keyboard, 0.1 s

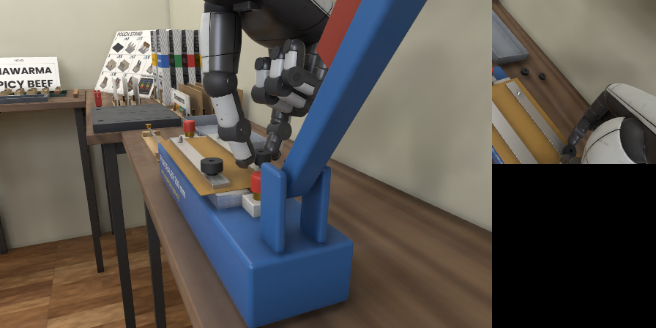R 15 101 378, 1 100 -2, 75 1 66, 6, tips 22 47 176, 22 86 178, 9 64 89, -14 61 80, -31 59 73. Base. Camera 205, 0 31 95, 100 0 0

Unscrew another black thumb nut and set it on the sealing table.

> r1 q8 x6
